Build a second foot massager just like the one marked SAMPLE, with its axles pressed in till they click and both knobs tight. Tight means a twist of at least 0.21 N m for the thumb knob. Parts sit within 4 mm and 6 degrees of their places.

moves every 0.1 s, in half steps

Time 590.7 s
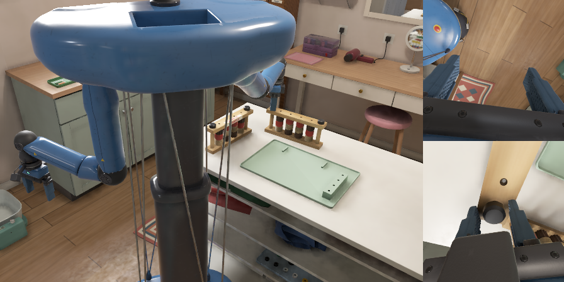C532 R578712675499600500496500400044e547652601 L343730524499600500409499542094e418689505

R500498500500396500500
R500500500500396500500
R500500500500396500500
R500498500500396500500
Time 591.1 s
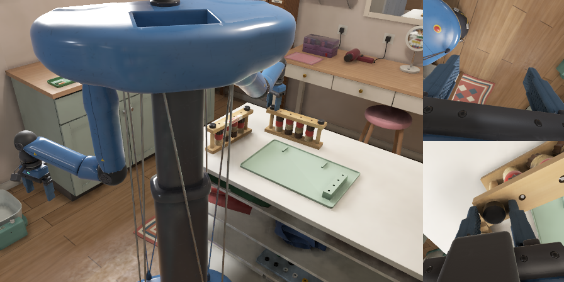C532 R578711674499600500569500428044e547652601 L343730524499600500409499542094e418689505

R500498498500396500500
R500498498500396500500
R500500498500396500500
R500500500500396500500
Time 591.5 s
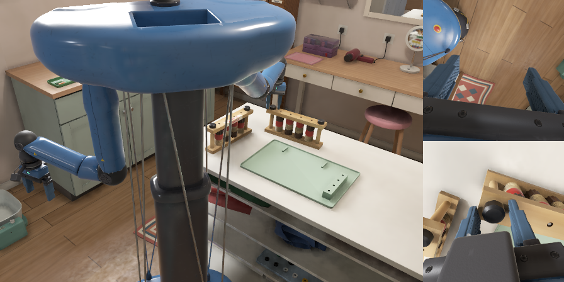C532 R579711674499600499600501499044e547652601 L343730524499600500409499542094e418689505

R500502500500396498500
R500502502500396498500
R498500500500396500500
R498498498500400500500
